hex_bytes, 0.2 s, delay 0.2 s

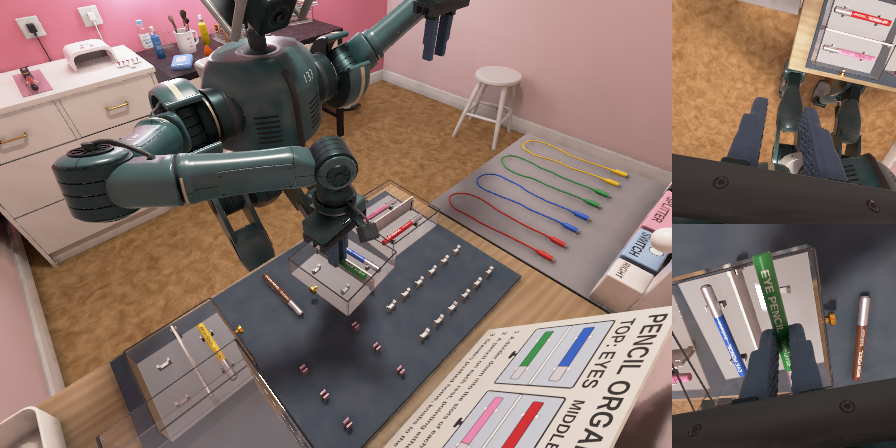R -13 491 414, 0 100 0, -66 0 -75, 11. L 192 244 741, 0 100 0, -76 0 -65, 28. Base. Camera 599, -2 70 71, 100 3 0

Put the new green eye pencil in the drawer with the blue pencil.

77D8008BF800800800FFC800800800800800800BDA800800800
